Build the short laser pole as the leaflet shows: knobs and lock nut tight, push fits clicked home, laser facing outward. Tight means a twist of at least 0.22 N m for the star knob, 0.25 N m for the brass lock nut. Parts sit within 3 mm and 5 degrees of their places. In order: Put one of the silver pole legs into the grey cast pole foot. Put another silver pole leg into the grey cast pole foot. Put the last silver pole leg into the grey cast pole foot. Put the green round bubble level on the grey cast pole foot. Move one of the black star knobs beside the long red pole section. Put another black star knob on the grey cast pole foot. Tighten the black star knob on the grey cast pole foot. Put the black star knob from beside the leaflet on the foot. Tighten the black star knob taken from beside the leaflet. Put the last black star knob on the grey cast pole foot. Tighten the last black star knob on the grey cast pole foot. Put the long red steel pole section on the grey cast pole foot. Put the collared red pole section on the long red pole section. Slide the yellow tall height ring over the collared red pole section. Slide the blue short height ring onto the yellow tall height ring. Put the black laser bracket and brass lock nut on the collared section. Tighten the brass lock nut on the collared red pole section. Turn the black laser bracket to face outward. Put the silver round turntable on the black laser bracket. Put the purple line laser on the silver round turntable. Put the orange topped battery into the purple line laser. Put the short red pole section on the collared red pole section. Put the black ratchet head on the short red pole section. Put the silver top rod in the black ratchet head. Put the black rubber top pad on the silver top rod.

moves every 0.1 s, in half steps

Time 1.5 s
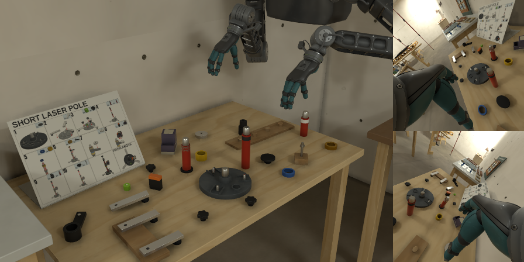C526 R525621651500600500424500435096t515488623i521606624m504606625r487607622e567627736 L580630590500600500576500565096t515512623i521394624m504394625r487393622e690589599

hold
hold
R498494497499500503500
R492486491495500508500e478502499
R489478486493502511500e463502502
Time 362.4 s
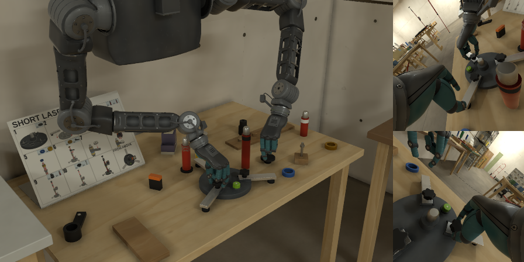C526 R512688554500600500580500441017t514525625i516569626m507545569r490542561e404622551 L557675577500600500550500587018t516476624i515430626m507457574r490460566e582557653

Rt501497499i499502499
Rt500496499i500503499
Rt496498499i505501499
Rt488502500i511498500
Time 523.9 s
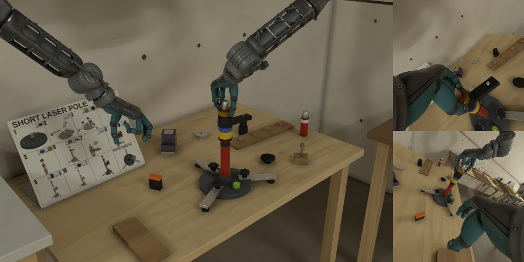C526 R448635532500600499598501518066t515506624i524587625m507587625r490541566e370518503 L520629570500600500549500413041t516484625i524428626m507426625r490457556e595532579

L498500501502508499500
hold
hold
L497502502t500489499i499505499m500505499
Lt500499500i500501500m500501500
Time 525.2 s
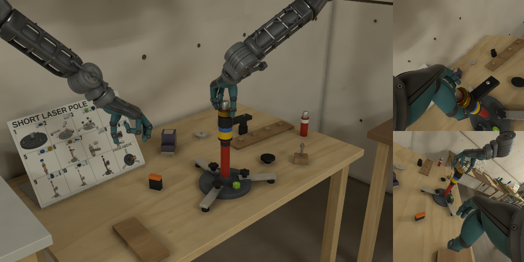C526 R447635532500600500598501518066t515506624i524587625m507587625r490541566e370518503 L519630570500600501551500414065t515494625i524414626m506414625r490459564e594532579

L500500500500448500500t500499500e529498543
L500500500500426500500e540496565
L498498501500412500500e542496580
L498500501498408501500e539498586
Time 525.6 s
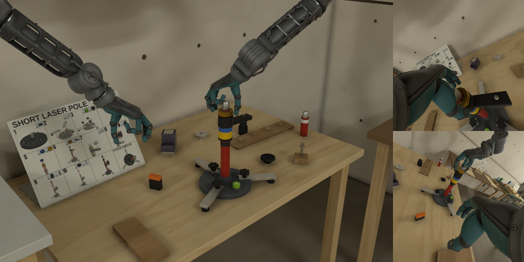C526 R448635532500600500598500518066t515506624i524587625m507587625r490541566e370518503 L519629570500600501590500456064t515493624i524414626m506414625r490460566e602532592

L499500498497408499500
L497500499500408500500
L494498499498408501500e508534622
L494500499498410501500e488552644
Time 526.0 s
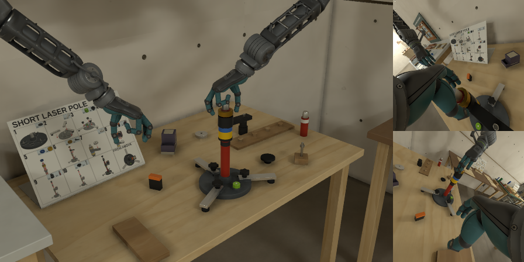C526 R448635531500600500598500518066t515506624i524587625m507587625r490541566e370518503 L518629570500600501597500523064t515493624i524414626m506414625r490460566e606535613

L498502501500414500500e471552643
L502502499499418498500e458548630
L502502499499418498500e448546617
L502500499499418498500e440542601
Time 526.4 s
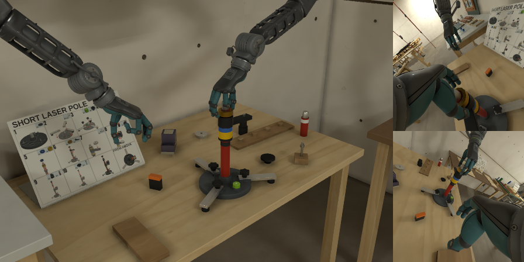C526 R447635532500600500598501518066t515506624i524587625m507587625r490541566e370518503 L518630570499600502565499576064t515493624i524414626m506414625r490460566e598546641

L503500498498418497500
L502500496498416497500
L501500497499410498500
L501500497499408498500e411548546
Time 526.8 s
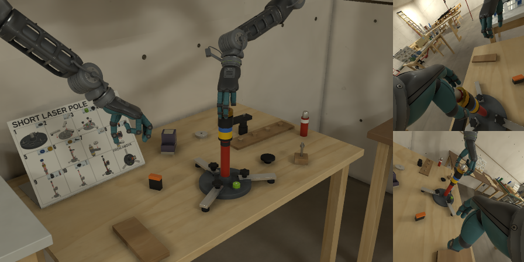C526 R447635532499600500598501518066t515506624i524587625m507587625r490541566e370518503 L519629569499600502506499600064t515493624i524414626m506414625r490460566e583554657

L501500497498408497500e409548531
L503500498498422497500
L502500499501440497500
L502500499501466497500
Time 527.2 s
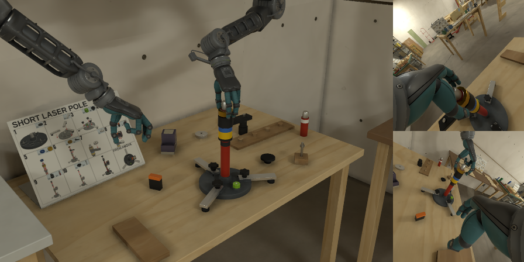C526 R447635532500600500598501518066t515506624i524587625m507587625r490541566e370518503 L519629569499600501456499590064t515493624i524414626m506414625r490460566e566563662

L500500500
L501500502499498498500
L500500500
Lt500497500i500502500m500504500
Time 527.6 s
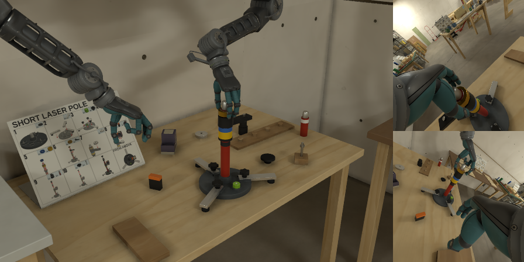C526 R447635532500600500598501518066t515506624i524587625m507587625r490541566e370518503 L519629569500600500454500589064t515493624i524414626m506414625r490460566e564564662

Lt500495500i500504500m500505500
Lm500505500
Lt500496500i500504500m500505500
Lt500496500i500504500m500505500
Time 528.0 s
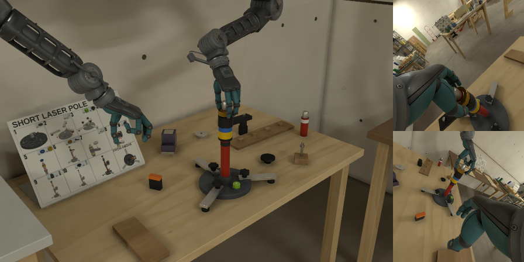C526 R447635532500600500598501518066t515506624i524587625m507587625r490541566e370518503 L519629569500600500454500589053t515488624i524419626m506420625r490460566e564564662

Lt500496500i500504500m500505500
Lt500496500i500505500m500505500
Lt500496500i500505500m500505500
Lt500501500i500506500m501500500
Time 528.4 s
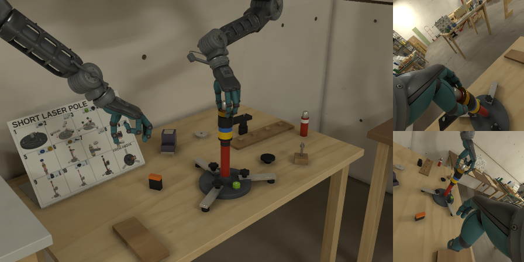C526 R448635532500600500598501518066t515506624i524587625m507587625r490541566e370518503 L519629569500600500454500589045t515485625i524425626m506425626r490460566e564564662

L498500501500512500500i500506500m500499500
L498502501500526500500i500503500
L499502503502544499500t500492499i499504499m500505499
L499502503502560499500t501484498i499508498m500509498r500500497
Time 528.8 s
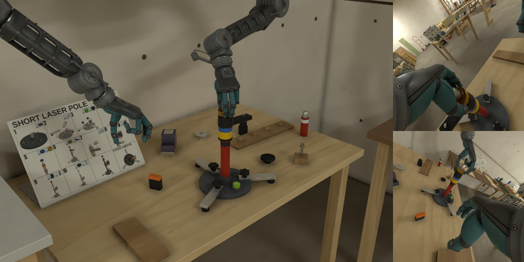C526 R447635532500600500598500518066t515506624i524587625m507587625r490541566e370518503 L519630569501600501477500597044t516484624i524427626m506424625r490460565e569561661

L499500503501568502500t501478496i499511497m500512497e576464479
L501500502501570502500t500480496r500500497e576462471
L503500501500570500500t499480496i499511498m500512497r500500497e569462467
L501500502498570501500e563464458
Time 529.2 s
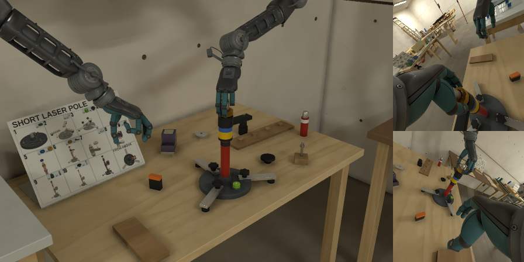C526 R447635532500600500598501518066t515506624i524587625m507587625r490541566e370518503 L518630569501600500529499596041t516483624i524429625m506425625r490460561e584554656

L501500502501570502500r500500497
L503500501501570502500
L503500501501570502500t499479496i498509498r500499497
L500500500501570502500
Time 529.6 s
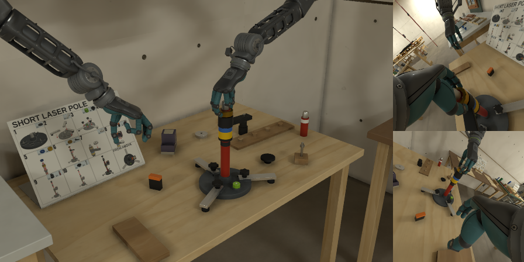C526 R448635532500600500598500518066t515506624i524587625m507587625r490541566e370518503 L518630570500600500573499568041t516483624i524429625m506426625r490459558e597546643

L500500500501570502500
L502500499500570500500i499509498r500499499
L502498499500570500500
L502498499501570502500
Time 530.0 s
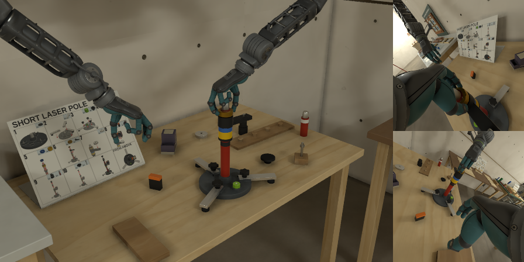C526 R448635532500600499598500518066t515506624i524587625m507587625r490541566e370518503 L519630570501600500597500523041t516483624i524429625m506426625r490458557e605538622

L501500497501570502500r499499499
L499500498500570500500
L499500498500570500500
L499500498503570501500e479492421
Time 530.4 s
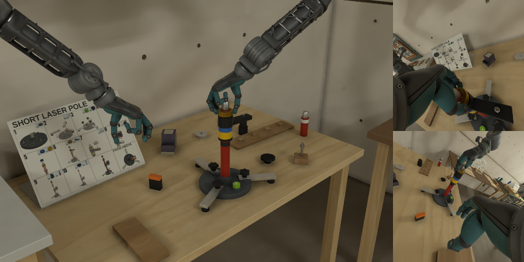C526 R448635532500600499598501518066t515506624i524587625m507587625r490541566e370518503 L519630571500600500596500472041t516484624i524429625m506426625r489457556e605533603

L499500498503572501500e473496423
L498500497500572500500e470500429
L497500499500570500500e468502433
L497500499501570502500e463500433
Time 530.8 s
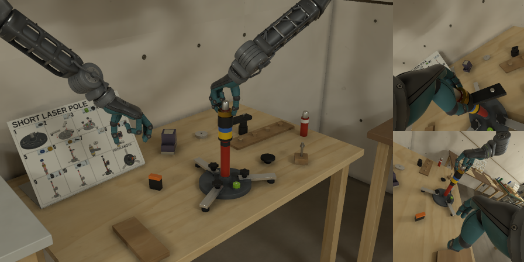C526 R448635532500600500598500518066t515506624i524587625m507587625r490541566e370518503 L520630570500600500569500427041t517484625i524429625m506426625r489457556e599533588

L497500499501560502500t497479496
L497500499500544500500
L496500500500526500500
hold
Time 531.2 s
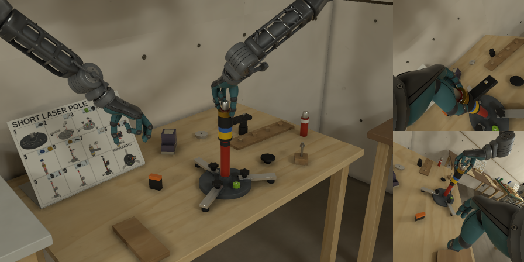C526 R448635532500600500598500518066t515506624i524587625m507587625r490541566e370518503 L520630570500600500547500412041t517484625i524429625m506426625r489457556e594533580

hold
L498500501500500500500
hold
hold
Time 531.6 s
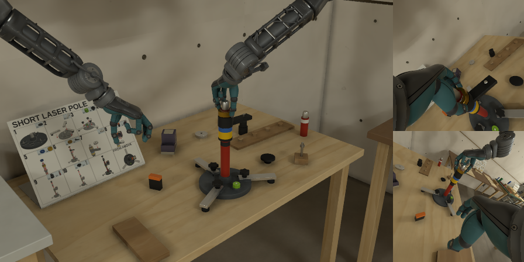C526 R448635532500600500598500518066t515506624i524587625m507587625r490541566e370518503 L520630570500600500547500412041t516484624i524429625m506426625r489457556e594532580

hold
L500500500
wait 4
Lt499488498i500504499m500506498
Lt500499500i500501500m500501500
Lt500502500i500498500m500498500
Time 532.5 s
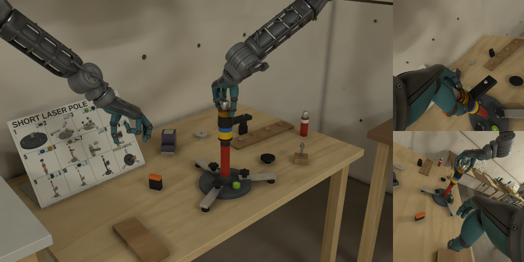C526 R448635532500600500598500518066t515506624i524587625m507587625r490541566e370518503 L520630570500600500547500412042t515484624i524429625m506425626r489457556e594532580

Lt500504500i500496500m500496500
Lt500508500i500488500m500491500r500501502
Lt500510500i500486500m500490500r500501505
Lt500505500
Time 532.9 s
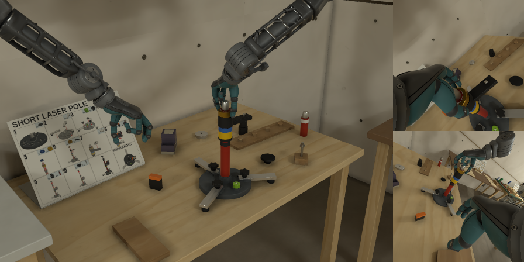C526 R447635532500600500598501518066t515506624i524587625m507587625r490541566e370518503 L520630570500600500547500411060t515492625i524418626m506417626r489458558e594533580

L500500500t500501500i499496500r501501505
L497500499500492500500r501501505
L494500499502476499500t500499500r500501505
L496500500502454499500r500501503
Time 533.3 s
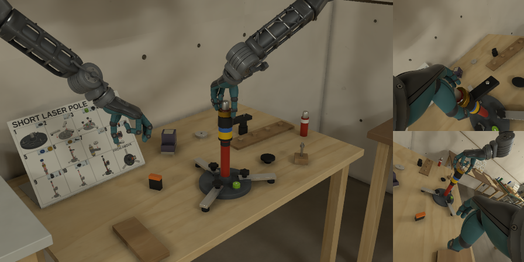C526 R447635532500600500598501518066t515506624i524587625m507587625r490541566e370518503 L520630570500600501554500416065t515493625i523414626m506414626r490459565e595533581

L496500500500432500500
L498500501498418501500e539498574
L498500501498414501500e538494576
L497500499500414500500
